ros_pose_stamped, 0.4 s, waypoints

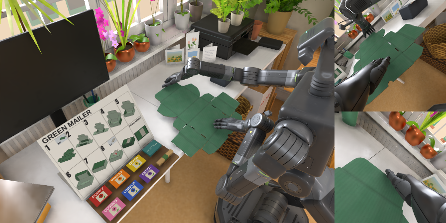R 710 -57 777, 0 0 -100, 100 2 0, 0, tips 66 95 81, 23 79 105, 5 84 111, -13 78 106, -32 69 91. L 295 -10 725, 6 -1 -100, -99 13 -7, 30, tips 55 -104 74, 26 -143 97, 4 -155 98, -18 -145 98, -40 -123 85. Base. Camera 52 760 1609, 48 -54 -69, -76 -65 -2
right_pose: {position: {x: 0.7103, y: -0.0567, z: 0.7772}, orientation: {x: -0.701, y: -0.713, z: -0.001, w: 0.000}}
right_gripper: {position: 0.0000}
right_thumb: {thumb_x: 0.0656, thumb_y: 0.0945, thumb_z: 0.0808}
right_index: {index_x: 0.0226, index_y: 0.0795, index_z: 0.1049}
right_middle: {middle_x: 0.0047, middle_y: 0.0840, middle_z: 0.1109}
right_ring: {ring_x: -0.0132, ring_y: 0.0783, ring_z: 0.1056}
right_little: {little_x: -0.0317, little_y: 0.0689, little_z: 0.0914}
left_pose: {position: {x: 0.2955, y: -0.0101, z: 0.7246}, orientation: {x: -0.658, y: 0.752, z: -0.024, w: 0.022}}
left_gripper: {position: 0.0303}
left_thumb: {thumb_x: 0.0551, thumb_y: -0.1039, thumb_z: 0.0741}
left_index: {index_x: 0.0263, index_y: -0.1431, index_z: 0.0971}
left_middle: {middle_x: 0.0039, middle_y: -0.1551, middle_z: 0.0982}
left_ring: {ring_x: -0.0178, ring_y: -0.1446, ring_z: 0.0977}
left_little: {little_x: -0.0396, little_y: -0.1231, little_z: 0.0853}
base: {forward: 0.0000, left: 0.0000, turn_left: 0.000}

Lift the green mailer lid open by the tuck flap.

right_pose: {position: {x: 0.7105, y: -0.0567, z: 0.7773}, orientation: {x: -0.701, y: -0.714, z: -0.001, w: 0.000}}
right_thumb: {thumb_x: 0.0646, thumb_y: 0.0955, thumb_z: 0.0799}
right_index: {index_x: 0.0225, index_y: 0.0801, index_z: 0.1048}
right_middle: {middle_x: 0.0046, middle_y: 0.0845, middle_z: 0.1115}
right_ring: {ring_x: -0.0133, ring_y: 0.0781, ring_z: 0.1055}
right_little: {little_x: -0.0317, little_y: 0.0688, little_z: 0.0914}
left_pose: {position: {x: 0.3251, y: -0.0097, z: 0.7388}, orientation: {x: -0.657, y: 0.753, z: -0.019, w: 0.019}}
left_gripper: {position: 0.0291}
left_thumb: {thumb_x: 0.0556, thumb_y: -0.1039, thumb_z: 0.0736}
left_index: {index_x: 0.0262, index_y: -0.1424, index_z: 0.0971}
left_middle: {middle_x: 0.0039, middle_y: -0.1527, middle_z: 0.1025}
left_ring: {ring_x: -0.0178, ring_y: -0.1447, ring_z: 0.0976}
left_little: {little_x: -0.0395, little_y: -0.1232, little_z: 0.0855}
